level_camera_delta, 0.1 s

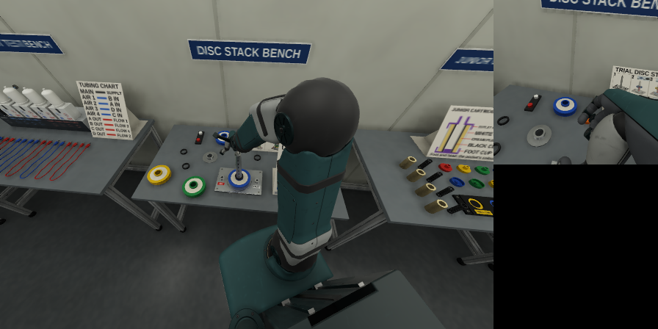R -107 555 542, -56 82 12, 27 4 96, 36, tips 15 12 112, 15 82 113, 6 44 74. Base. Camera 850, 0 79 62, 100 0 0

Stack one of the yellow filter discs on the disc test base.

R447524508503493505499t500501500i500499500m500500500 B500500500
